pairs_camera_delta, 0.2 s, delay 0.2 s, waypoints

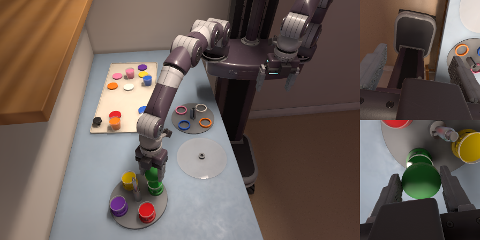R -97 189 834, -5 77 64, -92 -28 27, 58. L 336 -119 857, 0 70 72, -100 -1 1, 94. Base. Camera 853, 0 -70 -72

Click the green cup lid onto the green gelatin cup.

R: position x=+1 y=+7 z=+1 rotation rx=-0.4 ry=+0.0 rz=+0.0 grip=-14 | L: position x=+0 y=-1 z=+1 | base forward=+0 left=+0 turn_left=+0.0
